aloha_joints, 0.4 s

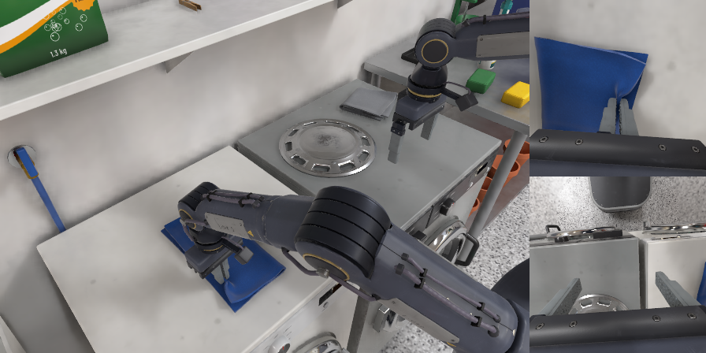R joints -49 29 -26 85 -6 78 26, 442 -53 236, 0 0 -100, 0 100 0, 110. L joints 18 49 3 64 -20 64 -3, 582 371 27, 0 -6 -100, -9 99 -6, 5. Torso joints 504. Camera 119 621 757, 58 -48 -66, -66 -75 -3
[0.314, 0.849, 0.044, 1.112, -0.346, 1.117, -0.053, 0.04, -0.849, 0.499, -0.453, 1.479, -0.109, 1.358, 0.462, 1.00, 0.504]

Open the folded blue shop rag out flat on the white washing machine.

[0.153, 0.844, -0.097, 1.134, -0.516, 1.125, 0.099, 0.00, -0.848, 0.498, -0.453, 1.479, -0.109, 1.357, 0.461, 1.00, 0.504]
